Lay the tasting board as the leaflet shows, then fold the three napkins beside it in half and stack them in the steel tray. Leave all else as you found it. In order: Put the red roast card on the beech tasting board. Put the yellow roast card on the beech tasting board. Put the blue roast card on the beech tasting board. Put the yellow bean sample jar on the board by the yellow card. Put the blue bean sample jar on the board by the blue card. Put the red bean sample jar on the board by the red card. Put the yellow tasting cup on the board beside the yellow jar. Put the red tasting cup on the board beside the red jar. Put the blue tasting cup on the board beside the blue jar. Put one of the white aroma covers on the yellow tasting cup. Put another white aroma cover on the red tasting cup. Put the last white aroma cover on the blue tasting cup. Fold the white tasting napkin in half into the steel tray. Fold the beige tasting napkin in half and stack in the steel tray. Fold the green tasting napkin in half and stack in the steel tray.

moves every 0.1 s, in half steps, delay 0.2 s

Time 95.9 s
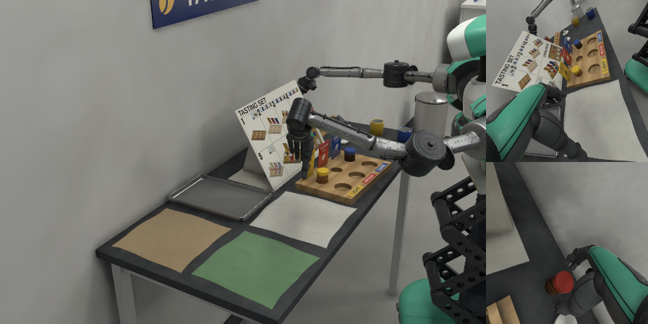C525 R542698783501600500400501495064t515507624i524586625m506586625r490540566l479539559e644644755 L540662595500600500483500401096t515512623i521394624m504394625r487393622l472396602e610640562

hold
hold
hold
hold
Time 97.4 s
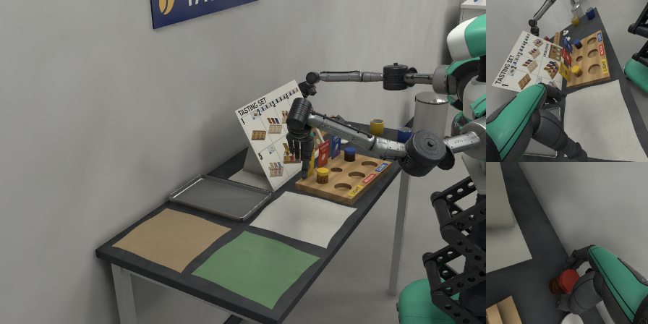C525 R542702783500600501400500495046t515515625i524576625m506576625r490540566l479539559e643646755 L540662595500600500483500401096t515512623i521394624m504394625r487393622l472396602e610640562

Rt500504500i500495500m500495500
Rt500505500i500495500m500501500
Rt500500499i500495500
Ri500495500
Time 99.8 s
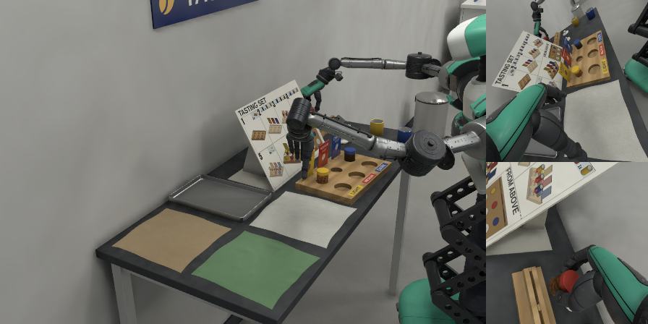C525 R566688778500600501403500476032t515522624i524567625m506570625r490543556l478542551e672640773 L540662595500600500483500401096t515512623i521394624m504394625r487393622l472396602e610640563

R581496470497476499500
R578496463499474498500
R568496450499472498500
R561500440497470499500
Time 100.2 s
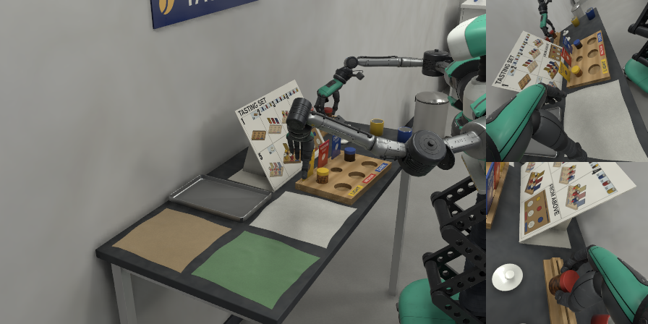C525 R584687772499600501408500461032t515522624i524567625m506570625r490543556l478542551e689639776 L540662595500600500483500401096t515512623i521394624m504394625r487393622l472396602e610640563

R552502429497466499500
R550502423499466498500
R549502422499466498500
R549502422499466498500
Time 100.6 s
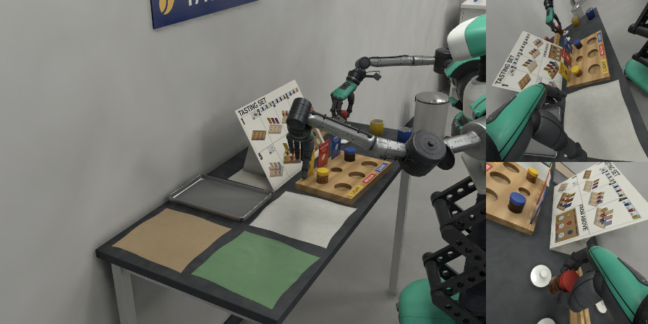C525 R597687760499600501419500442032t515522624i524567625m506570625r490543556l478542551e699636776 L540662595500600500483500401096t515512623i521394624m504394625r487393622l472396602e610640563

R548502420497466499500
R545500419497468499500
R543500420500468500500
R542500423500466500500
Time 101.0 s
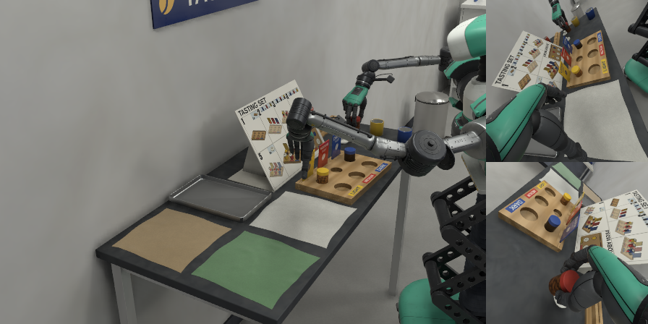C525 R607687744499600501435500424032t515522624i524567625m506570625r490543556l478542551e704635776 L540662595500600500483500401096t515512623i521394624m504394625r487393622l472396602e610640563

R538500423499466498500
R530500420499468498500
R519500417499470498500
R505500416498472501500
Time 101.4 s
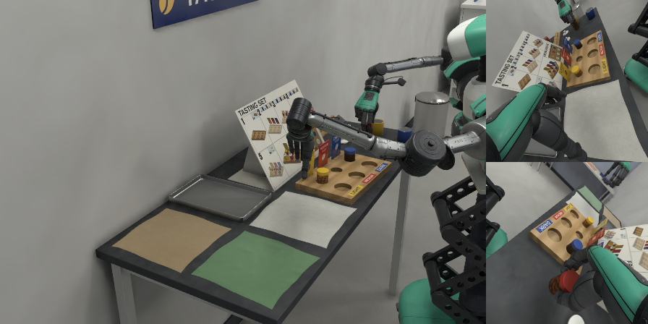C525 R616688727499600501455501411032t515522624i524567625m506570625r490543556l478542551e704635776 L540662595500600500483500401096t515512623i521394624m504394625r487393622l472396602e610640563

R491500416498474501500e431514503
R481500417500476500500
R473500419500478500500
R470502419499478498500
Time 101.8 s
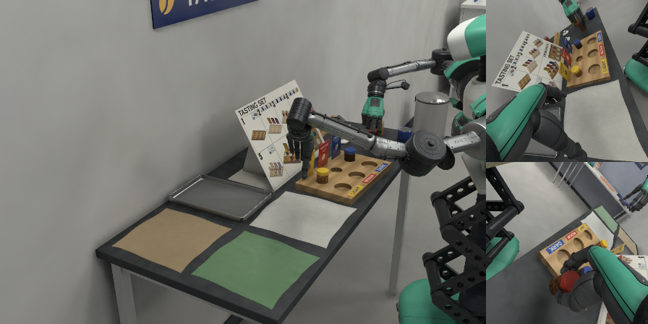C525 R618688710499600500474500403031t515522624i524565625m506570625r490543556l478542551e693638776 L540662595500600500483500401096t515512623i521394624m504394625r487393622l472396602e610640562

R471502416498478501500
R471500413498478501500e406510469
R469502412498478501500e404508461
R462504416501478502500t500517496i499495498e404508452
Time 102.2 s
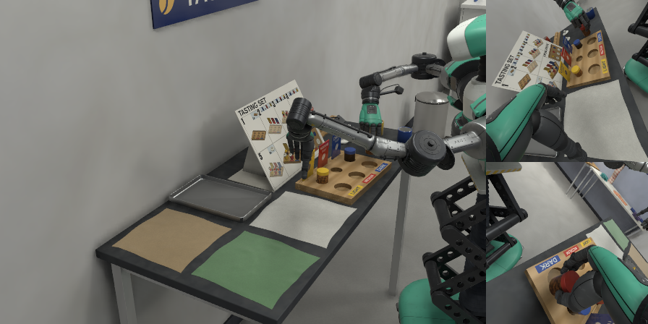C525 R612688693500600501490501400031t515522624i524565625m506570625r490543556l478542551e673642773 L540662595500600500483500401096t515512623i521394624m504394625r487393622l472396602e610640562

R452506433501480502500e416512450
R441502454498484501500e431508451
R434502479e449506459
R429500499e461504466
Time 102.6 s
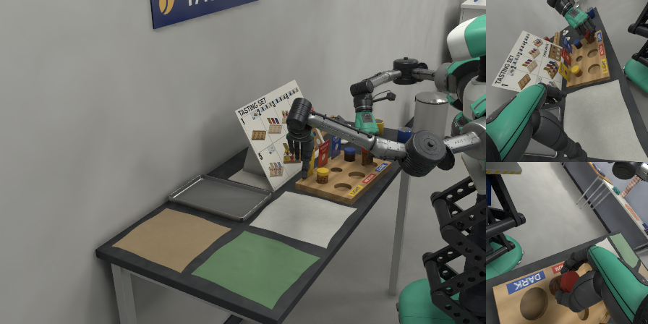C525 R604689676500600501506501400031t515522624i524565624m506571625r490543556l478542551e653643763 L540662595500600500483500401096t515512623i521394624m504394625r487393622l472396602e610640562

R430498513e469500471
R433500518
R439502517501500502500i499495499m500490496
R449504516
